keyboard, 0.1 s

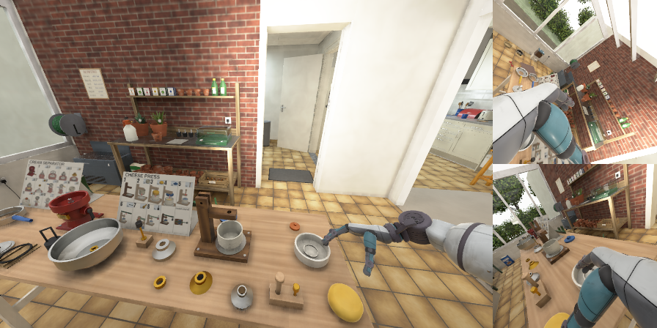R 359 547 417, -66 60 -45, -50 10 86, 119, tips 22 -18 150, 30 133 152, 6 134 153. L -563 -53 250, 43 11 90, 89 -20 -40, 119, tips 21 13 152, 30 -130 154, 6 -130 154. Base. Camera 673, 0 40 91, 100 0 0

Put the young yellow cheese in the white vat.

R> d8 f16 s12 i2 q2
